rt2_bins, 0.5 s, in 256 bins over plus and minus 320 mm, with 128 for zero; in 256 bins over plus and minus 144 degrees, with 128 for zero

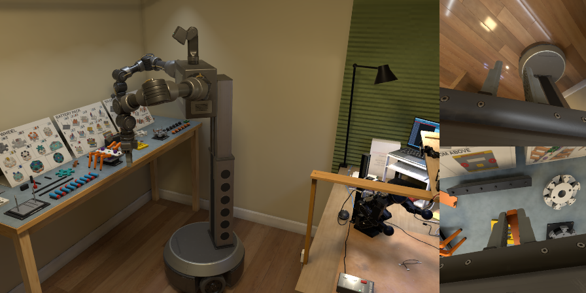R 463 -519 186, 1 0 -100, -57 -82 -1, 17. L 446 371 201, 0 0 -100, -17 -99 0, 34. Base. Camera 444 2008 900, -25 -90 -36, -96 26 0

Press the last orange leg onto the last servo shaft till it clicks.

0 133 184 130 128 128 158 255 128 128 128 128 128 128 176 128 128 128
